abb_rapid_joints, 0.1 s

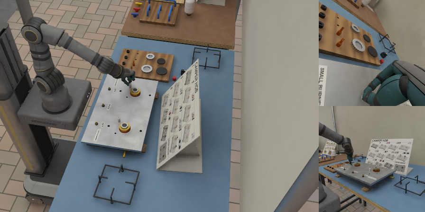R joints 23 -11 25 131 53 39 -81, 406 102 66, 6 1 -100, 70 71 5, 0, tips 12 33 103, 15 40 103, 5 38 53. Torso joints 461. Base. Camera 713 -1008 1229, -9 65 -76, 98 17 3
MoveAbsJ [23.5,-11.3,24.5,131.3,52.6,38.8,-80.8], vmax, fine, tool0;
g_MoveTo 0.0;
Set_thumb [11.5,33.0,103.0];
Set_index [14.7,40.0,102.5];
Set_middle [5.3,37.8,52.9];
Set_torso [460.9];
Set_base [0.0,0.0,0.0];

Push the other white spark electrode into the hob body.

MoveAbsJ [23.5,-11.1,24.5,131.2,52.5,38.7,-80.9], vmax, fine, tool0;
Set_thumb [14.5,45.5,98.1];
Set_index [15.9,33.1,99.2];
Set_middle [5.2,37.8,52.9];
Set_base [0.1,-0.1,0.0];
